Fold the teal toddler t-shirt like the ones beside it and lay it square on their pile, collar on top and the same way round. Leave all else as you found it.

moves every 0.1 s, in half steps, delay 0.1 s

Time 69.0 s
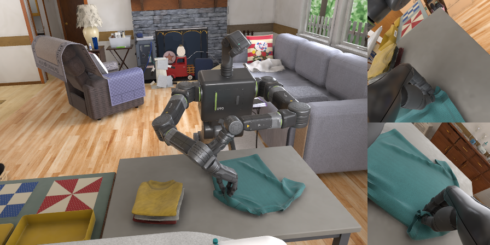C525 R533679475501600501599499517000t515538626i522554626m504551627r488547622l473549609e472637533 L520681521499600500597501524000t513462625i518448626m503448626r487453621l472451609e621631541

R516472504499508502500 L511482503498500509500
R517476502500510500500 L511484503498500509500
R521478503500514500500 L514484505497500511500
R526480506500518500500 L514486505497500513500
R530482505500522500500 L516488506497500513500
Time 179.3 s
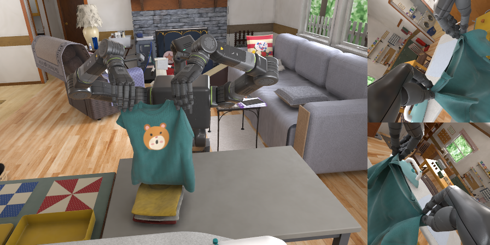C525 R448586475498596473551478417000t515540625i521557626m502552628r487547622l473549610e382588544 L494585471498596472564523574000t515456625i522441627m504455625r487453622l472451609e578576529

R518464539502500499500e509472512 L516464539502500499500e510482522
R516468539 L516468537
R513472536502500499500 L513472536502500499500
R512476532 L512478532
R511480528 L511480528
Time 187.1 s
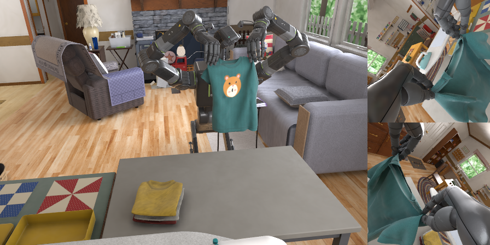C525 R526574563502597475563479425000t516540625i522557626m502552628r487547622l473549610e449580609 L572573567502597474551521584000t515456625i522441627m504455625r487453622l472451609e645572629

hold
hold
hold
hold
hold
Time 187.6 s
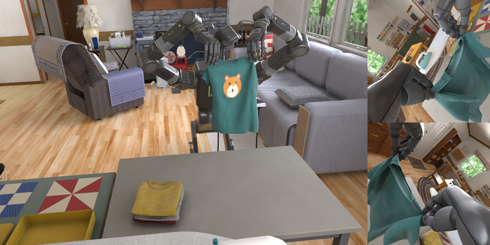C525 R526574563502597475563479425000t516540625i522557626m502552628r487547622l473549610e449580609 L572573567502597474551521584000t515456625i522441627m504455625r487453622l472451609e645572629

hold
hold
hold
hold
hold
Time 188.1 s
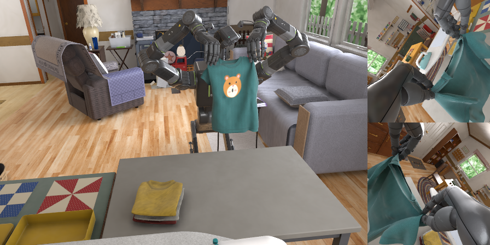C525 R526574563502597475563479425000t516540625i522557626m502552628r487547622l473549610e449580609 L572573567502597474551521584000t515456625i522441627m504455625r487453622l472451609e645572629

hold
hold
hold
hold
hold
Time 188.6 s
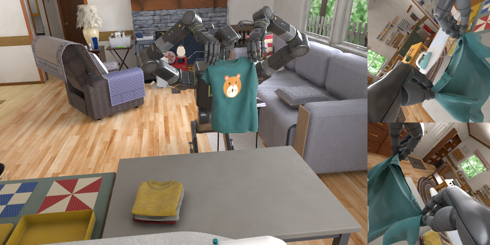C525 R526574563502597475563479425000t516540625i522557626m502552628r487547622l473549610e449580609 L572573567502597474551521584000t515456625i522441627m504455625r487453622l472451609e645572629

hold
hold
hold
hold
hold
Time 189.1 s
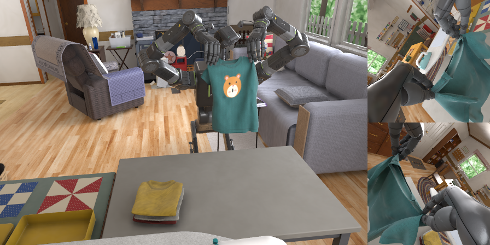C525 R526574563502597475563479425000t516540625i522557626m502552628r487547622l473549610e449580609 L572573567502597474551521584000t515456625i522441627m504455625r487453622l472451609e645572629

hold
hold
hold
hold
hold
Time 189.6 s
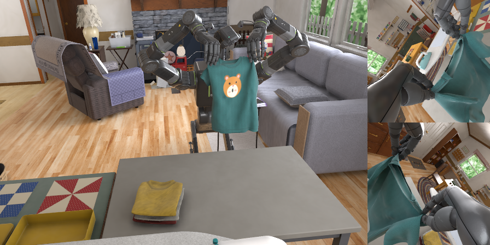C525 R526574563502597475563479425000t516540625i522557626m502552628r487547622l473549610e449580609 L572573567502597474551521584000t515456625i522441627m504455625r487453622l472451609e645572629

hold
hold
hold
hold
hold
hold
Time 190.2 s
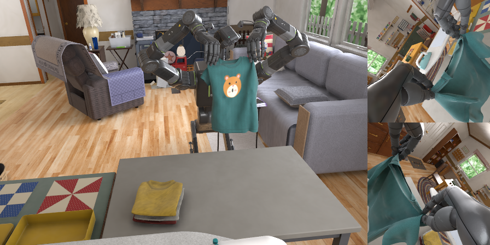C525 R526574563502597475563479425000t516540625i522557626m502552628r487547622l473549610e449580609 L572573567502597474551521584000t515456625i522441627m504455625r487453622l472451609e645572629

hold
hold
hold
hold
hold
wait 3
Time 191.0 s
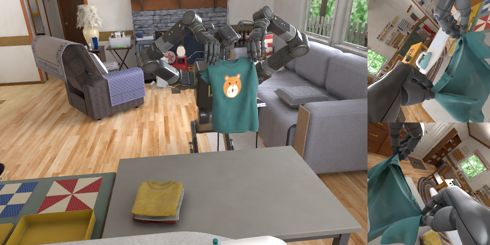C525 R526574563502597475563479425000t516540625i522557626m502552628r487547622l473549610e449580609 L572573567502597474551521584000t515456625i522441627m504455625r487453622l472451609e645572629

hold
hold
hold
hold
hold
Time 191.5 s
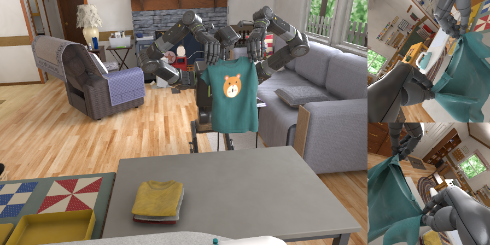C525 R526574563502597475563479425000t516540625i522557626m502552628r487547622l473549610e449580609 L572573567502597474551521584000t515456625i522441627m504455625r487453622l472451609e645572629

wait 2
R501500510 L501500510
R502504516 L502506516502500499500
R504510524502498501500 L504510524
R506514530504498501500 L506516530504500501500
R507520535506500500500 L508522537504500501500
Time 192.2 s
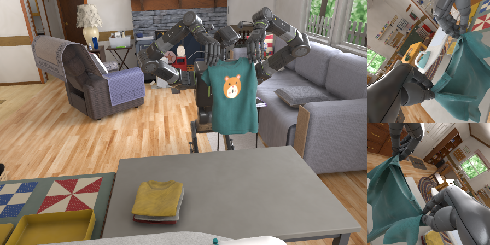C525 R527577567502597476564480426000t516540625i522557626m502552628r487547622l473549610e448581609 L573576572502597476551520584000t515456625i522441627m504455625r487453622l472451609e648573631

R508528539506500500500 L509528541506500500500
R508536539506498500500 L508536539508498500500
R508542537506498500500 L509544535508498500500
R505548526509500502500 L506550523509500502500e523516510
R503552512511500501500 L503554512509498502500
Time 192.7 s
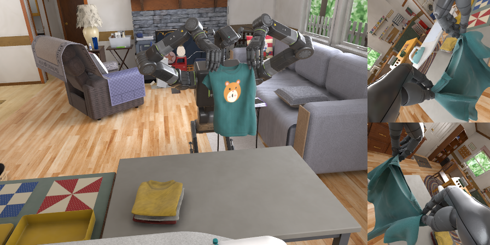C525 R529587577501598482564485425000t516540625i522557626m502552628r487547622l473549610e445584609 L575587581502598482550515585000t515456625i522441627m504455625r487453622l472451609e654577634

R503560505510502499500e487520497 L504562507509498502500
R505566503508502500500 L505566503508498500500
R505568503509502502500 L507568502508496500500
R507570502509504502500 L507570502509496502500
R509570502508504500500 L509570502511496501500
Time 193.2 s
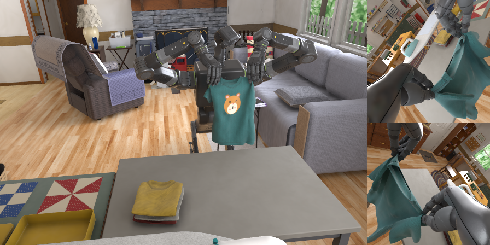C525 R530606577500600491563493422000t516540625i522557626m502552628r487547622l473549610e442590607 L576606581501600490547508588000t515456625i522442627m504455625r487453622l472451609e659584632

R508568500508504500500 L508568500509496502500
R507564496508504500500 L508562498508496500500e512522497
R507556494510504499500e501518489 L509556494508496500500e507518496
R506554484511504501500e503516489 L506552484511496501500e503520489
R506552474511504501500 L506552474511496501500e497520482
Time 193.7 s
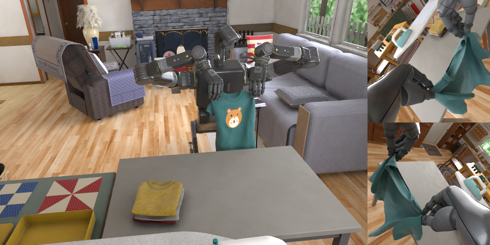C525 R532623575500600500560500420000t516540625i521557626m502552628r487547622l473549610e442597604 L579623580500600500544500590000t515456625i522442627m504455625r487453622l472451609e662590631

R504550462511506501500 L504550462511496501500
R504546451509506502500 L504546451510496499500
R502546446509506502500 L504546445510494499500
R501544442511506501500 L503544441511494501500
R503542441510506499500 L501544440509494502500
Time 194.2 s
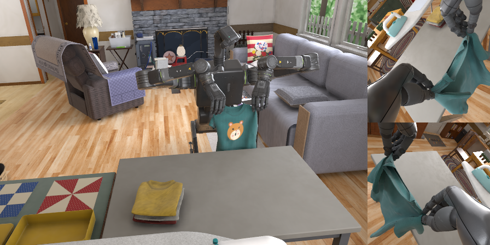C525 R534637562499599510555509417000t516540625i521557626m502552628r487547622l473549610e446604598 L580637566499599511540491591000t514456625i522442627m504455625r487453622l472451609e658596622

R503542439508506500500 L503542439508494500500
R503542441509506502500 L504542443510494499500e473512468
R504542445509506502500 L504542445510494499500
R505542447509506502500 L505540447508494500500
R503542448509506502500 L505540447508494500500
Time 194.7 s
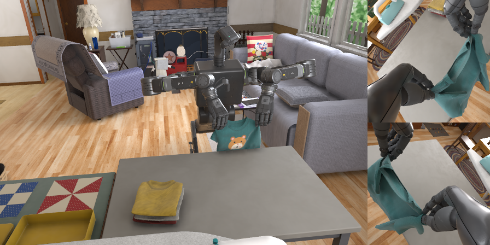C525 R535649546498598520550518416000t516541625i521557626m502552628r487547622l473549610e453610592 L581649550498598520535482592000t514456625i522442627m504455625r487453622l472451609e651601613

R505540447509506502500e536514480 L505540447508494500500
R505538447509506502500 L503538448508494500500
R505536447509506502500 L503538448508494500500
R503536450507504502500 L505534449508494498500
R503530456507504502500 L505530455508496498500
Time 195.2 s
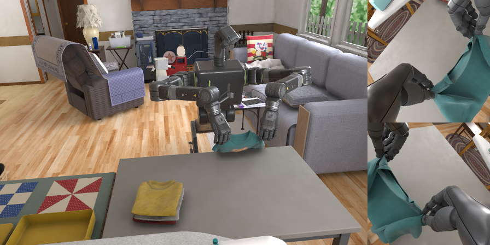C525 R536660531497596529546527415000t516541625i522557626m502552628r487547622l473549610e464615587 L582660536497596529529473592000t514456625i522442627m504455625r487453622l472451609e642608605

R502526460505504503500 L503526462506496498500
R502520468505504503500 L502520468504496499500
R502516475502504501500 L503514472504496499500
R501510481502502501500 L501510481
R501506487 L499506490500498500500
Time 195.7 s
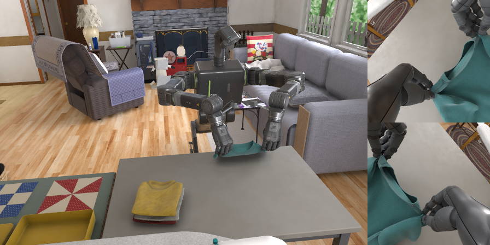C525 R537666523497594534543532415000t516541625i522557626m502552628r487547622l473549610e473618584 L583665527497594534526468591000t514456625i522442627m504455625r487453622l472451609e633612600

R501500496500502500500 L501502496
hold
hold
hold
hold
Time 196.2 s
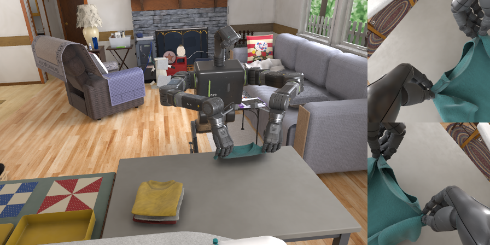C525 R537666522497594534542532415000t516541625i522557626m502552628r487547622l473549610e474618584 L583666526497594534526468591000t514456625i522442627m504455625r487453622l472451609e633613599

hold
hold
hold
B501500500
B507500500
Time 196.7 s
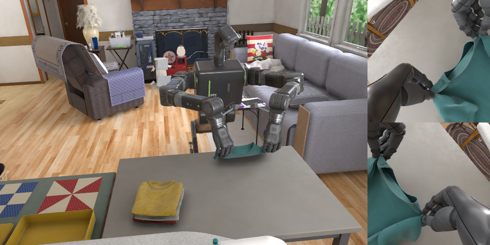C525 R537666522497594534542532415000t516541625i522557626m502552628r487547622l473549610e474618584 L583666526497594534526468591000t514456625i522442627m504455625r487453622l472451609e633613599

B516500500
L499502498502500499500 B526500500
R501504496 Le493494498 B536500500
B544500500
B548500500
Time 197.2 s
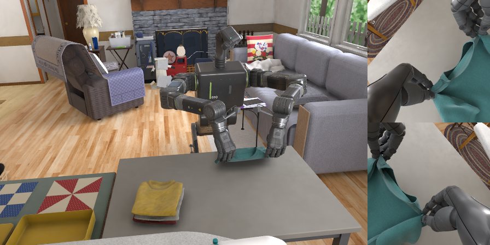C525 R538666506497594534542532415000t516541625i522557626m502552628r487547622l473549610e476618568 L584666510497594534526468591000t514456625i522442627m504455625r487453622l472451609e633612583

B552500500
B553500500
B552500500
B549500500
L499494504 B545500500
